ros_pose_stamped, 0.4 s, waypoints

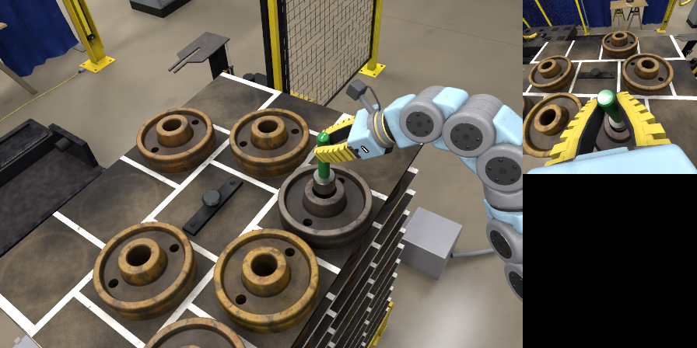R 819 -226 1371, 80 13 -59, 24 -96 12, 19. Camera 499 306 1969, 46 -50 -73, -80 -59 -11
pose: {position: {x: 0.8194, y: -0.2259, z: 1.3712}, orientation: {x: -0.882, y: -0.134, z: -0.452, w: 0.002}}
gripper: {position: 0.0190}

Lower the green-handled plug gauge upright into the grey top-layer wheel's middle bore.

pose: {position: {x: 0.8190, y: -0.2261, z: 1.3665}, orientation: {x: -0.881, y: -0.134, z: -0.453, w: 0.002}}
gripper: {position: 0.0063}
